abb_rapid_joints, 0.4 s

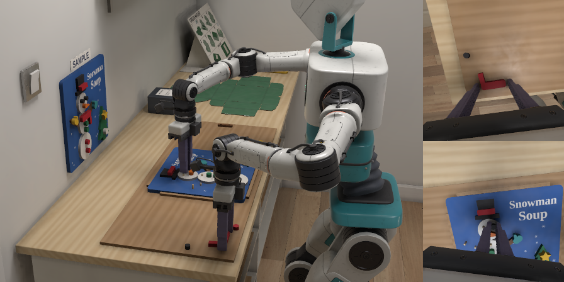R joints 84 6 -91 70 86 -87 82, 505 8 844, -1 0 -100, -30 -95 0, 13. L joints 79 83 -94 128 80 -79 45, 324 349 823, 0 0 -100, -3 -100 0, 79. Torso joints 330. Base. Camera 132 1714 1701, 15 -90 -40, -98 -17 1
T_ROB_R: MoveAbsJ [84.3,6.0,-91.1,70.1,85.5,-86.5,81.6], vmax, fine, tool0;
T_ROB_R: g_MoveTo 12.8;
T_ROB_L: MoveAbsJ [79.2,83.1,-94.2,128.1,79.5,-79.1,44.5], vmax, fine, tool0;
T_ROB_L: g_MoveTo 79.0;
Set_torso [329.7];
Set_base [0.0,0.0,0.0];

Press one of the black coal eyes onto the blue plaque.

T_ROB_R: MoveAbsJ [84.4,6.0,-91.2,70.5,85.2,-86.6,82.1], vmax, fine, tool0;
T_ROB_R: g_MoveTo 27.8;
T_ROB_L: g_MoveTo 63.0;
Set_base [0.0,-0.1,0.0];
